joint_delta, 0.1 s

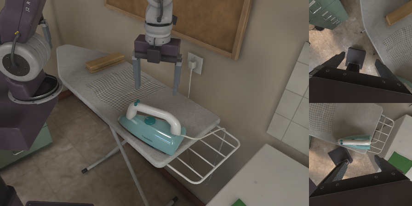R joints 87 17 103 0 60 -75, 77 -537 1163, 0 0 -100, -21 -98 0, 100. L joints -32 31 91 0 58 32, 406 -26 1123, 0 0 -100, 0 -100 0, 110. Torso joints 792. Camera -499 -547 1554, 79 2 -62, 4 -100 2

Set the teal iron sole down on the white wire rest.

R476510530501461714493 L500500499500501500500
